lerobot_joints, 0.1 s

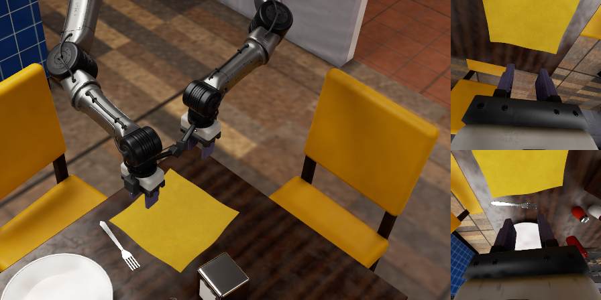R joints 57 33 -52 59 57 -91 -101, 646 -345 954, 0 0 -100, 89 46 0, 41. L joints 68 -12 -85 51 68 -84 1, 545 -152 955, 0 -1 -100, -89 -46 0, 41. Torso joints 444. Base. Camera 1572 -628 2103, -62 33 -71, 42 90 6
{"right_j1.pos": 57.2, "right_j2.pos": 32.5, "right_j3.pos": -51.9, "right_j4.pos": 59.0, "right_j5.pos": 57.3, "right_j6.pos": -90.9, "right_j7.pos": -100.7, "right_grip.pos": 44, "left_j1.pos": 68.4, "left_j2.pos": -12.1, "left_j3.pos": -84.9, "left_j4.pos": 51.4, "left_j5.pos": 67.5, "left_j6.pos": -83.9, "left_j7.pos": 1.3, "left_grip.pos": 44, "t1.pos": 444.1, "forward.pos": 0.0, "left.pos": 0.0, "turn_left.pos": 0.0}

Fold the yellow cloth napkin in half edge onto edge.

{"right_j1.pos": 57.3, "right_j2.pos": 32.6, "right_j3.pos": -52.2, "right_j4.pos": 59.0, "right_j5.pos": 57.5, "right_j6.pos": -90.8, "right_j7.pos": -100.6, "right_grip.pos": 44, "left_j1.pos": 68.2, "left_j2.pos": -12.2, "left_j3.pos": -84.8, "left_j4.pos": 51.3, "left_j5.pos": 67.3, "left_j6.pos": -83.9, "left_j7.pos": 1.3, "left_grip.pos": 44, "t1.pos": 419.0, "forward.pos": 0.0, "left.pos": 0.0, "turn_left.pos": 0.0}
